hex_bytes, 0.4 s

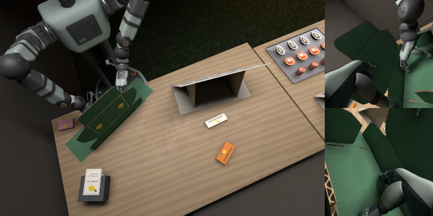R -362 939 306, 3 100 -2, 94 -4 -35, 81, tips 14 -12 102, 18 89 104, 4 90 105, -10 90 102. L -257 809 402, -1 93 -38, 2 38 93, 60, tips 13 10 103, 13 -89 104, 5 -36 62, -9 -34 56. Base. Camera 1732, -6 93 36, 100 6 0

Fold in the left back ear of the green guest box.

80080080080080080017B7F08007FA8008008008008008008008008007BA7BE80B8008008003DB800800800800800800800800800800800800800800800
